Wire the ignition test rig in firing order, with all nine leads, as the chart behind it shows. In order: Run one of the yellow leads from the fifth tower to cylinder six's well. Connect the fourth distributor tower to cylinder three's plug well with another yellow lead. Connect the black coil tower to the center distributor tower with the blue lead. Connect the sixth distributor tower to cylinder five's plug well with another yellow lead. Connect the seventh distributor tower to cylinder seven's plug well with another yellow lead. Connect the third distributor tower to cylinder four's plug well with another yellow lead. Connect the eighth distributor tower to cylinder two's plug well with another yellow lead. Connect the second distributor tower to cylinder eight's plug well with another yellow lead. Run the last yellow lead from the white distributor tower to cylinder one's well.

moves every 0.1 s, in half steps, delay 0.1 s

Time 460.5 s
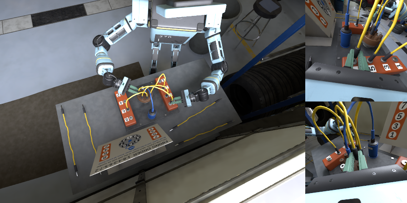C570 R496729345592523469468500405014e425720437 L552739333407536489489500599014e647732401

R502552499503498505500 L501558497503500493500
R501560502503498508500 L502562499502500492500
R500558500506500508500 L502562499500500490500
R500542500 L502546499
R502538499 L502540499504500492500
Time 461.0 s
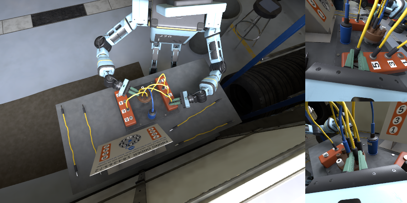C570 R496735345592523468468499405014e427722437 L551746333408537489489501599014e645734402

R503530501506498505500 L501532497504500495500
R503516501504498502500 L501518497
R503502501503498501500 L501502497503500498500
R503494501 L501494497503500501500
hold
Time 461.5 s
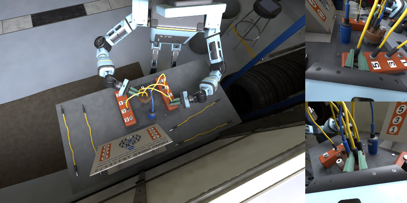C570 R496735345592523469468499405014e426722437 L551746333408537490489500599014e646734402

hold
R503494501501500497515 L502494499498500501515
R503494501501500497509
R501498502
hold
